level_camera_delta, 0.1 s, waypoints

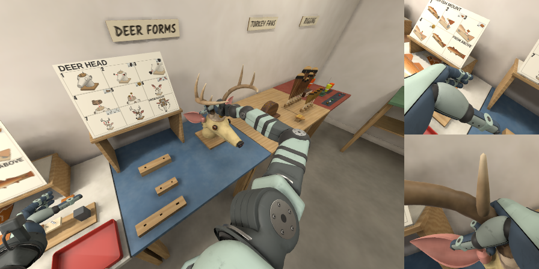R -3 418 670, -91 41 1, -1 -4 100, 4, tips 15 14 108, 16 30 64, 5 30 63, -7 17 61. L -384 376 158, 12 38 92, 99 -9 -9, 81, tips 13 9 104, 18 -85 106, 3 -87 105, -10 -88 102. Base. Head -50 42. Camera 680, 0 67 74, 100 0 0

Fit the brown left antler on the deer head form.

R504492500500500500576t497469493i502551542m499546542r496555541 L500500500500499500500t500500500i500498499m500500500r500500500 B500501500 E501500
